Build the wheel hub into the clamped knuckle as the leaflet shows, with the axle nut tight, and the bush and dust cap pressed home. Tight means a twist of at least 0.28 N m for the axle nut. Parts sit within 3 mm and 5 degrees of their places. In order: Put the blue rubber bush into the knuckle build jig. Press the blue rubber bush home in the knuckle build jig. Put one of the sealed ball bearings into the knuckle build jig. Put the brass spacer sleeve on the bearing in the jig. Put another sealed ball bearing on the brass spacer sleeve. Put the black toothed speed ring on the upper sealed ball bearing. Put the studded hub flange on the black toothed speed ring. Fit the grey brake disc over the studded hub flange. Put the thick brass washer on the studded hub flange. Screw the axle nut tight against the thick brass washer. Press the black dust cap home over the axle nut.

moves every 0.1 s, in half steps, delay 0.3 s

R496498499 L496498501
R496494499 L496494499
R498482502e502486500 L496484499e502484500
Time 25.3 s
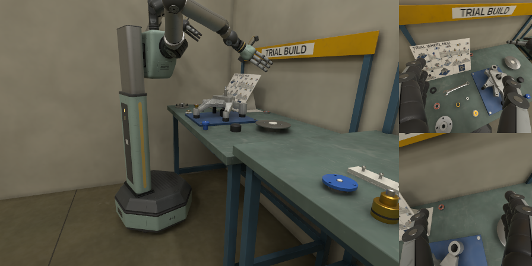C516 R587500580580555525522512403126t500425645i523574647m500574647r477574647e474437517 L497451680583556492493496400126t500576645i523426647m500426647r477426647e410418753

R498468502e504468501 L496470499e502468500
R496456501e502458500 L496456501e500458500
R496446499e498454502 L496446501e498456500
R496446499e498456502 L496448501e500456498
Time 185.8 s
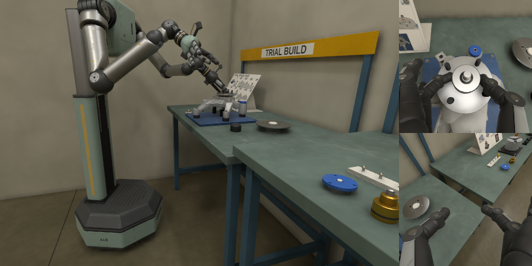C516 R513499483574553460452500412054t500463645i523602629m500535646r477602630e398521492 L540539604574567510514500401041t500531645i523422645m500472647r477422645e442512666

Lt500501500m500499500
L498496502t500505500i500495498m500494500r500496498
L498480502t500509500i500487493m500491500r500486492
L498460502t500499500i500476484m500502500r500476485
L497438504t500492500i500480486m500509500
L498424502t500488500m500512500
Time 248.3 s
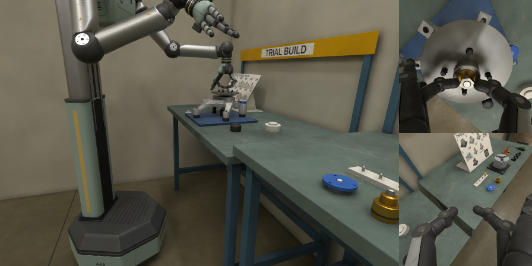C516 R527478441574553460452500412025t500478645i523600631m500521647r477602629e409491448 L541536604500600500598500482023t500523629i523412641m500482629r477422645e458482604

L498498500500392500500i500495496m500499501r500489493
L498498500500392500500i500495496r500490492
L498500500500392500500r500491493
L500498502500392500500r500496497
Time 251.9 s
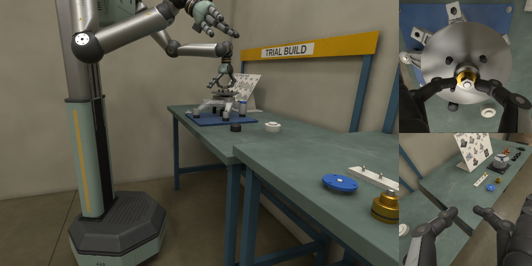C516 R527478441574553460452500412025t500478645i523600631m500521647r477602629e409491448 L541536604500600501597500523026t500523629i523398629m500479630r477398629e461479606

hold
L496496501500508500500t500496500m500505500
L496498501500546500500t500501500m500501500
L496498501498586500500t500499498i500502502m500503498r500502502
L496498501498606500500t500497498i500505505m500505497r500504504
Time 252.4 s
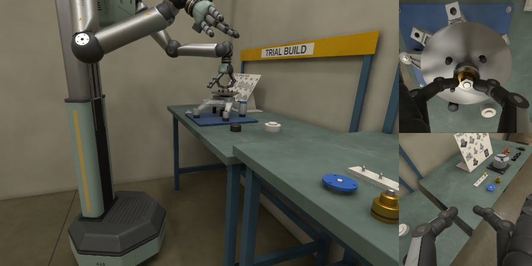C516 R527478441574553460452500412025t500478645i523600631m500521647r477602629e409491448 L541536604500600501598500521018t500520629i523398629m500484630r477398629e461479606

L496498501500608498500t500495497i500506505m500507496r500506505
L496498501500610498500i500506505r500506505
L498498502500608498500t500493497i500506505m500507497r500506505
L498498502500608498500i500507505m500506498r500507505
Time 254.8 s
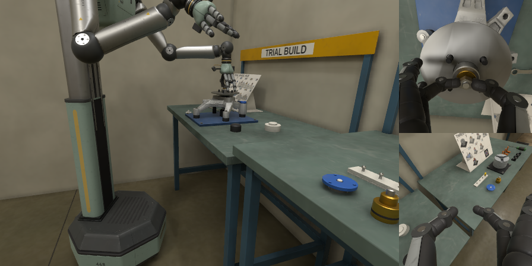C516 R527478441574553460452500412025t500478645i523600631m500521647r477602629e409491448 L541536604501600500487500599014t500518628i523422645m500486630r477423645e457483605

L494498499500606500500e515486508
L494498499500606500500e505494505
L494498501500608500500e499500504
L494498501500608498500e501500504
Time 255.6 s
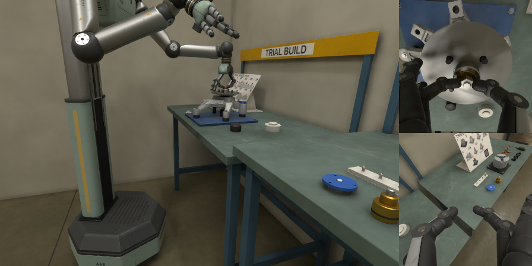C516 R527478441574553460452500412025t500478645i523600631m500521647r477602629e409491448 L541536604500600500600500508014t500519629i523421645m500487630r477423645e461480605

L496498501500602498500t500495498i500501500m500506497
L496498499500562498500t500498499i500501500m500502499
L496498499500520500500t500501500i500499500m500499500
Li500499500
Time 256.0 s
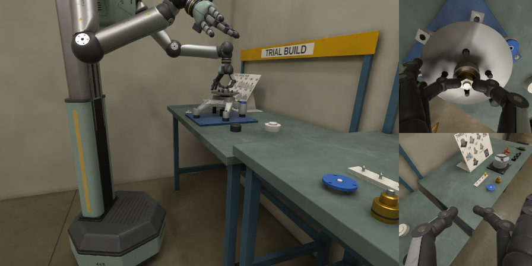C516 R527478441574553460452500412025t500478645i523600631m500521647r477602629e409491448 L541536605500600500575500434014t500519629i523422645m500487630r477423645e463478607

L494498499500492500500t500501500
L494498499500454500500t500501500m500499500
L496498499500414500500t500503500m500497500
L496498499500394500500t500505500m500495500
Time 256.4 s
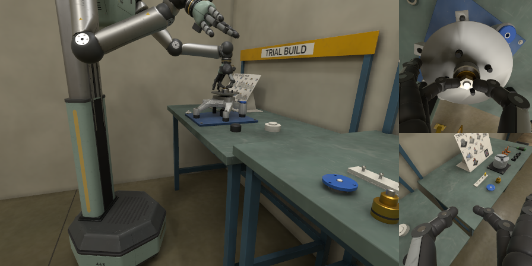C516 R527478441574553460452500412025t500478645i523600631m500521647r477602629e409491448 L541536605500600500570500429017t500520629i523421645m500485630r477423645e463477607

L496498501500390500500t500505500
L498498502500392500500t500504500m500498500
L498498502500392500500t500503500
L498498500500392500500t500501501m500501500
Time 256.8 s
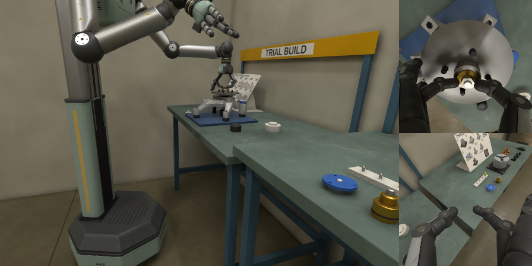C516 R527478441574553460452500412025t500478645i523600631m500521647r477602629e409491448 L541536604500600500600500493025t500524628i523421645m500481630r477423645e458482605

L498498500500394500500t500498500i500489494m500499500r500489494
L500498500500392500500t500497500i500486492r500486493
L500498500500392500500t500497500i500486492r500486492
L500498502500392500500i500488492r500488492
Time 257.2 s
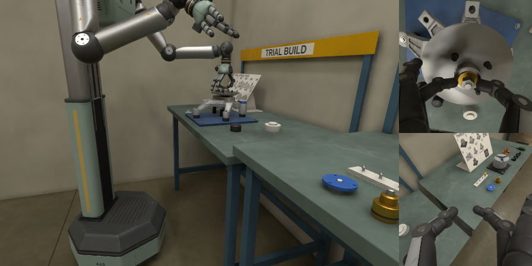C516 R527478441574553460452500412025t500478645i523600631m500521647r477602629e409491448 L541536604500600500574500567027t500526629i523419644m500481630r477421644e454485604

L498498502500390500500i500491493r500490492
L498498502500392500500i500493494r500491493
L500498502500394500500i500495496
L500500502500394500500
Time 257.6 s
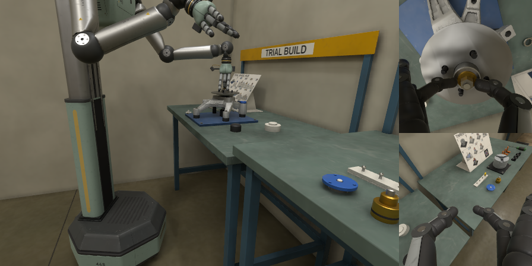C516 R527478441574553460452500412025t500478645i523600631m500521647r477602629e410491448 L541536604500600500501500600025t500523629i523403634m500480630r477404634e452487605

L500498502500394500500r500499499
L500498502500392500500r500499499
L498498502500392500500
L497498504500392500500
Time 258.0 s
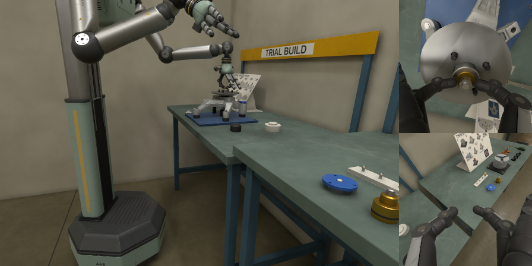C516 R527478441574553460452500412025t500478645i523600631m500521647r477602629e410491448 L541536604500600500428500570025t500523629i523398629m500480630r477398630e451487606

L497498504500392500500i500500499
L498498502500392500500
L498498502500394500500i500499499e522482499
L498498502500394500500
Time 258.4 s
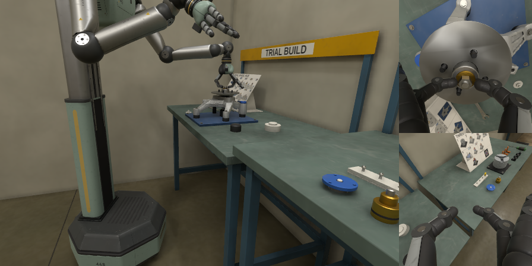C516 R527478441574553460452500412025t500478645i523600631m500521647r477602629e410491448 L541536604500600500400500496025t500523629i523398630m500480630r477398629e452487607

L497498504500392500500i500497498
L495498503500392502500i500497497
L496498501500392502500i500498498
L496498501500392500500
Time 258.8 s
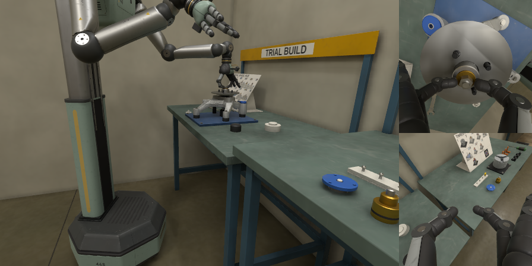C516 R527478441574553460452500412025t500478645i523600631m500521647r477602629e409491448 L541536604500600500434500425025t500523629i523399631m500480630r477398629e456484607

L496498501500392500500
L496498501500392500500e517486492
L496498499500392500500e509492495
L496498501500392502500e503498496
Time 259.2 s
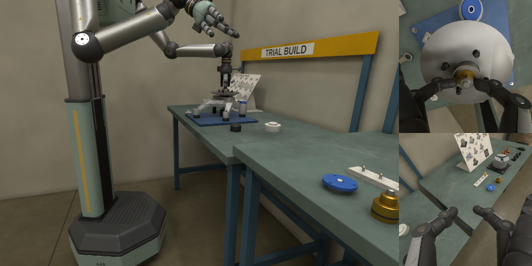C516 R527478441574553460452500412025t500478645i523600631m500521647r477602629e409491448 L541536605500600500510500400025t500523629i523397629m500480630r477398629e460480606

L496496501500392502500e501498496
L496498499500392500500e503498496
L496498499500392500500e503498494
L496498499500392500500e503498494
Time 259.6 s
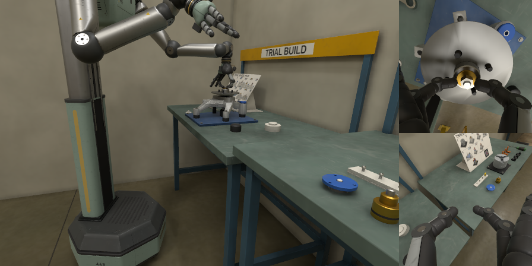C516 R527478441574553460452500412025t500478645i523600631m500521647r477602629e409491448 L541536604500600500579500439025t500523629i523397629m500480630r477398629e460480606

L498498500500398500500e507494493
L498498500500436500500
hold
L495498503
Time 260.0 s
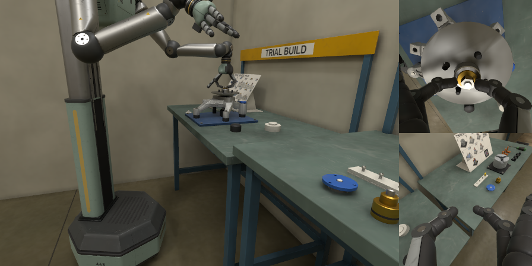C516 R527479441574553460452500412025t500478645i523600631m500521647r477602629e409491448 L541536604500600500599500513025t500523629i523397629m500480630r477398629e461480606

hold
Lt500498500m500501500
Lt500495500m500504500
hold
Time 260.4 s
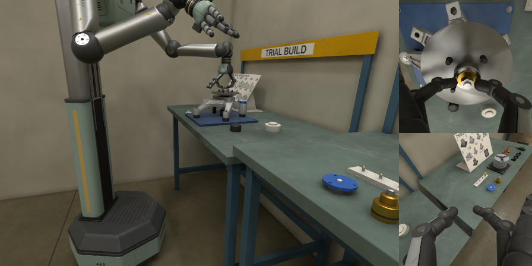C516 R527478441574553460452500412025t500478645i523600631m500521647r477602629e410491448 L541536604500600501597500523025t500523629i523397629m500480630r477398629e461479606

Lt500501500m500504500
L496498499500508500500m500504500
L496498499500542500500t500499499i500501501m500502499r500501501
L496498501500580500500t500496499i500505504m500504498r500505504
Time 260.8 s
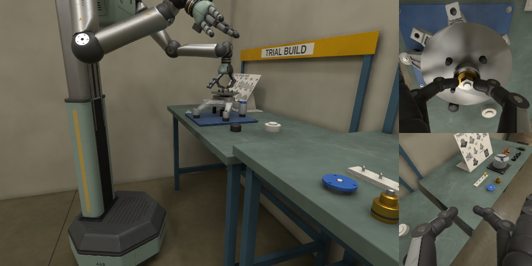C516 R527478441574553460452500412025t500478645i523600631m500521647r477602629e410491448 L541536604500600501597500523019t500520629i523397629m500484630r477398629e461479606

L497498504498600500500t500493497i500506505m500506496r500506505
L497498504498602500500i500506505r500506505
L498498502500602498500t500493497i500506505m500507497r500506505
L498498502500604498500i500506505r500506505
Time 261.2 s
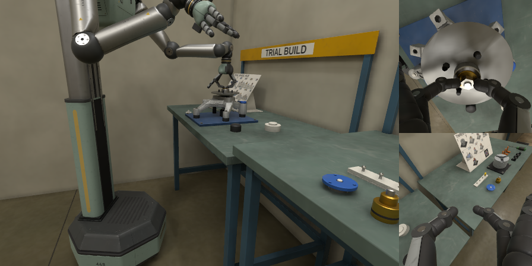C516 R527478441574553460452500412025t500478645i523600631m500521647r477602629e410491448 L541536604499600500596501473016t500521629i523401632m500486629r477401632e458482607

L498498502500604498500i500507505r500507505
L496498501498602498500i500507504r500507504
L496498501498602498500i500504503r500506504
L498498502500604500500i500505503r500506503
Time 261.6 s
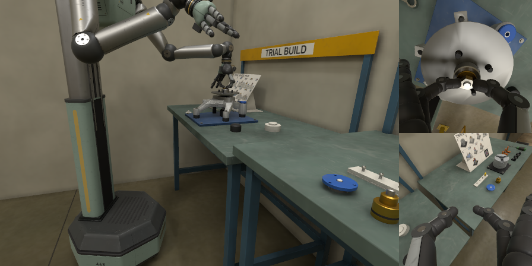C516 R527478441574553460452500412025t500478645i523600631m500521647r477602629e410491448 L541536604500600501551501414015t500520629i523408638m500486629r477408638e455485608

L498498502500604500500i500505503r500506503
L498498500498604498500i500502501r500504502
L498498500498602498500i500502501r500505502
L498498500500602500500
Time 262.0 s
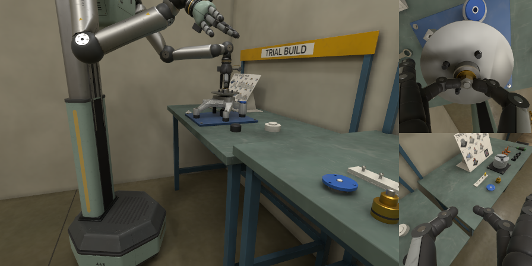C516 R527478441574553460452500412025t500478645i523600631m500521647r477602629e410491448 L541536605499600501476501403015t500519628i523415642m500486629r477416642e452487607

L498500500500604500500
L496500497498604500500
L496498497498604500500t500495498i500502501m500508496r500502501
L496498497500604500500
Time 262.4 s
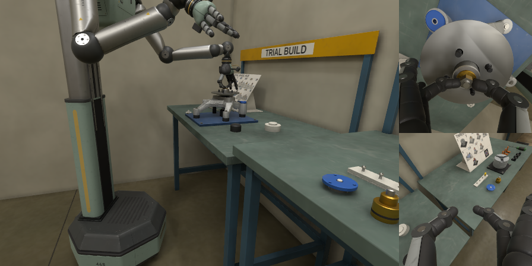C516 R527478441574553460452500412025t500478645i523600631m500521647r477602629e410491448 L542536605500600501415500447015t500519628i523416643m500486630r477421644e451487606

L496500497500602500500
L496500497500602500500
L494500497498604500500
L494500497498604500500
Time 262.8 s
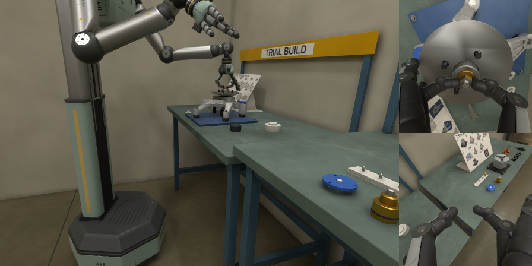C516 R527478441574553460452500412025t500478645i523600631m500521647r477602629e410491448 L542536604500600501402500520015t500518628i523418643m500485630r477422645e452487605

L494500497500604500500
L494500499500596500500e522482503
L494500499500562500500
hold
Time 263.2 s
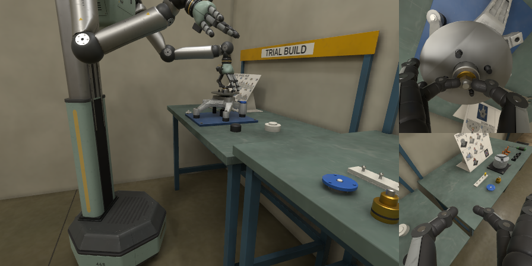C516 R527478441574553460452500412025t500478645i523600631m500521647r477602629e410491448 L542536604500600500444500583014t500518628i523418644m500485630r477423645e454485605

hold
L496500499500500500500t500495498m500512494r500498499
Lt500489494i500499499m500519488r500496498
Lt500485491i500500499m500525482r500497499
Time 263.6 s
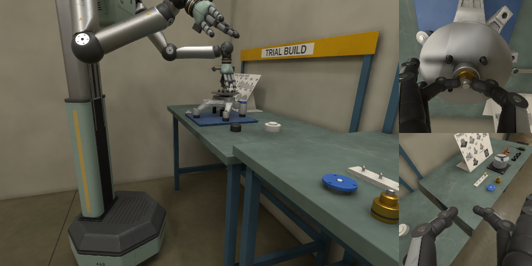C516 R527478441574553460452500412025t500478645i523600631m500521647r477602629e409491448 L541536604500600500469500595014t500518628i523418644m500485630r477423645e456484605

Li500501500m500526482r500499500
L498500500t500484491i500503501r500502501
L498500500500500500500i500504502m500527482
L496500499500506500500
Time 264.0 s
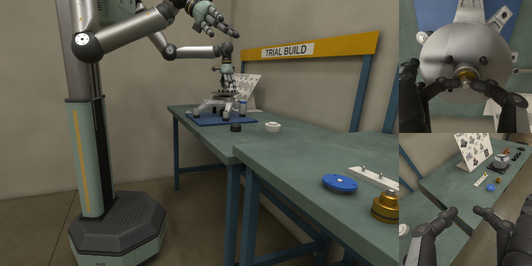C516 R527478441574553460452500412025t500478645i523600631m500521647r477602629e409491448 L541536604500600500469500595014t500517628i523418643m500486630r477419644e456484605

L496500499500512500500
L496500499500524500500
L496500499500534500500
L496500499500538500500
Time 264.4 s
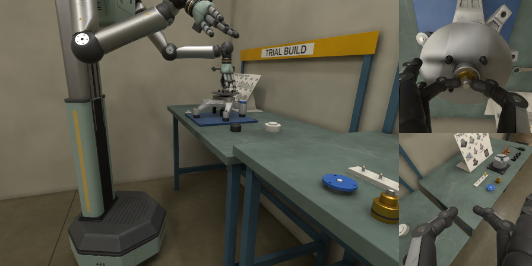C516 R527478441574553460452500412025t500478645i523600631m500521647r477602629e409491448 L541536604500600500474500597013t500517628i523422645m500486630r477422645e456483605

L496502499500540500500
L496500499500540500500
L496500499500540500500
L496502499500540500500
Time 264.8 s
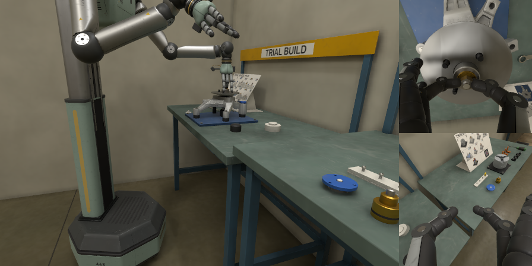C516 R527478441574553460452500412025t500478645i523600631m500521647r477602629e409491448 L541536604500600500501500600013t500518628i523422645m500486630r477422645e458482605

L496500499500538500500
L496500499500540500500
L496500499500540500500
L496500499500532498500
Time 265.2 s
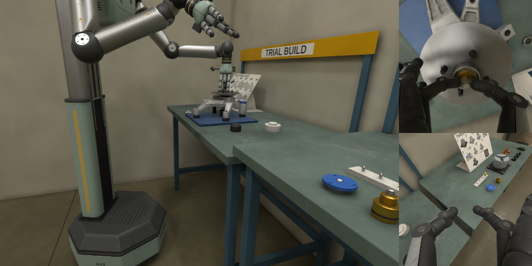C516 R527478441574553460452500412025t500478645i523600631m500521647r477602629e409491448 L541536604500600500529500596013t500518628i523422645m500486630r477422645e460481605

L496502499500524498500
L496502499498520500500
L496502499498520500500e501498504
L494502499500520500500t500483490m500526480r500501500
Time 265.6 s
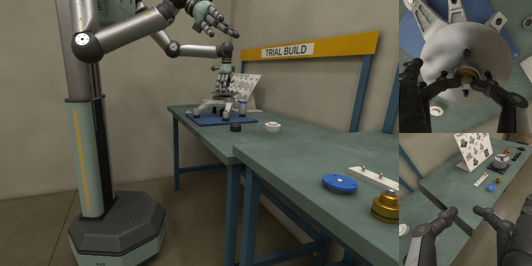C516 R527478441574553460452500412025t500478645i523600631m500521647r477602629e409491448 L541536604500600501551499586014t500518629i523422645m500486630r477422645e461479606

L494502499500520500500
L496502499500520500500
L494502499500520500500e501498504
L494502499500520500500
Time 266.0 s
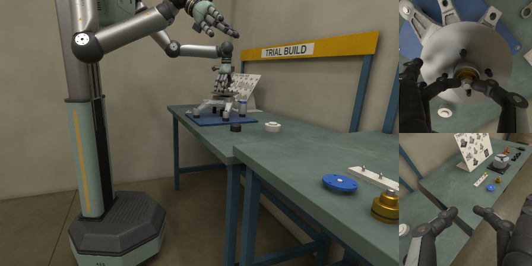C516 R527478441574553460452500412025t500478645i523600631m500521647r477602629e410491448 L541536604500600500562500578014t500518629i523422645m500486630r477423645e461479606

L496502499500520500500
Le499500504
hold
hold
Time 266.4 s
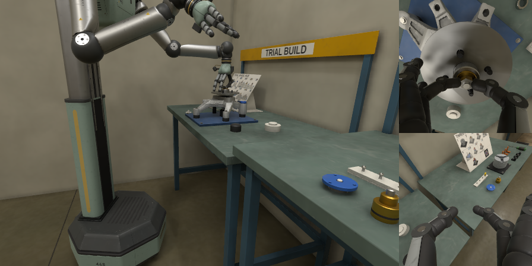C516 R527478441574553460452500412025t500478645i523600631m500521647r477602629e410491448 L541536604500600500572500569014t500518629i523422645m500486630r477423645e462479606

hold
L496500499500510500500
L496500499500516500500
L496500499500518500500e499498504
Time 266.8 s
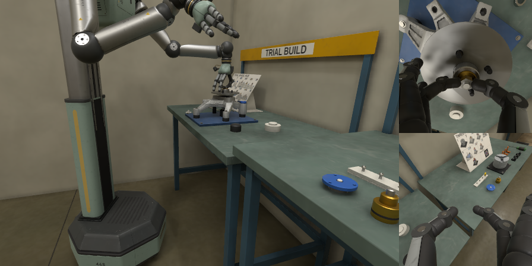C516 R527478441574553460452500412025t500478645i523600631m500521647r477602629e410491448 L541536604500600500573500568014t500518629i523422645m500486630r477423645e461479606

L496500499500518500500
L496500499500518500500
L496500499498520500500e502500502
L496500499498520500500
